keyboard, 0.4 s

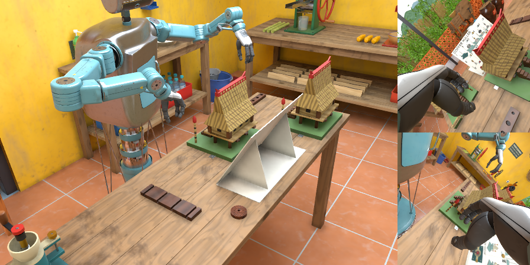R -132 645 1252, 0 100 0, 61 0 79, 44, tips 15 18 124, 24 76 126, 6 76 126. L 193 569 1684, 0 100 0, -53 0 85, 36, tips 15 -21 124, 23 -72 125, 6 -72 125. Base. Camera 1641, -2 50 87, 100 5 0

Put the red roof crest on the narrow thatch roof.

esc
